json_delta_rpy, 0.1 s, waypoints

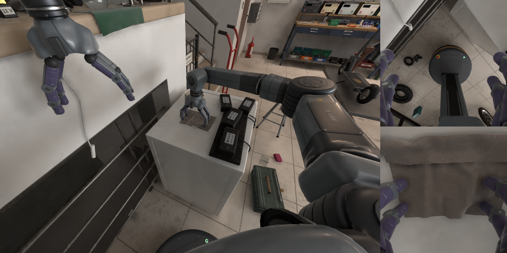R 705 -270 867, 1 0 -100, -71 -70 -1, 118, tips 22 -66 176, 22 72 175, -22 71 175, -22 -72 175. L 524 104 1216, 0 0 -100, 0 -100 0, 151, tips 22 88 176, 22 -88 176, -22 -88 176, -22 88 176. Head -20 45. Camera 126 -28 1430, 66 -24 -71, -34 -94 0

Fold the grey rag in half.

{"right": {"position": {"x": -2.4, "y": 5.2, "z": -2.0}, "rotation": {"roll": -0.3, "pitch": 0.8, "yaw": 0.0}, "grip": 0.63, "thumb": {"thumb_x": 0.0, "thumb_y": 13.0, "thumb_z": 0.0}, "index": {"index_x": 0.0, "index_y": -16.0, "index_z": 3.0}, "middle": {"middle_x": 0.0, "middle_y": -16.0, "middle_z": 3.0}, "ring": {"ring_x": 0.0, "ring_y": 16.0, "ring_z": 3.0}}, "left": {"position": {"x": 0.4, "y": 0.3, "z": -0.2}}, "head": {"pan": 1.0, "tilt": -0.4}}
